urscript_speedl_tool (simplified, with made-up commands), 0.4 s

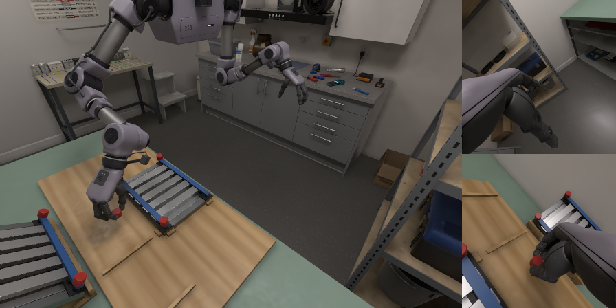R -328 535 427, 0 100 -1, -37 -1 -93, 18, tips 15 28 124, 22 61 126, 5 62 125, -11 40 59, -27 38 55. L 295 421 1024, 0 100 0, -75 0 66, 96, tips 15 12 123, 26 -105 124, 5 -106 125, -16 -106 122, -40 -102 103. Base. Camera 634, 1 60 80, 100 -2 0

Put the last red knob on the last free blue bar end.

right: speedl(in_tool([0.073, -0.076, -0.006, 0.01, -0.01, -0.68]), a=5)
right: rq_move(246)
right: set_thumb([0.000, 0.000, 0.000])
right: set_index([0.000, -0.003, 0.000])
right: set_middle([0.000, 0.000, 0.000])
right: set_ring([0.000, 0.003, -0.005])
right: set_little([0.000, 0.003, -0.006])
left: speedl(in_tool([0.000, 0.000, 0.000, 0.00, 0.00, 0.00]), a=5)
left: rq_move(0)
left: set_thumb([0.000, 0.000, 0.000])
left: set_index([0.000, 0.000, 0.000])
left: set_middle([0.000, 0.000, 0.000])
left: set_ring([0.000, 0.000, 0.000])
left: set_little([0.000, 0.000, 0.000])
set_base([0.000, 0.000, 0.000])
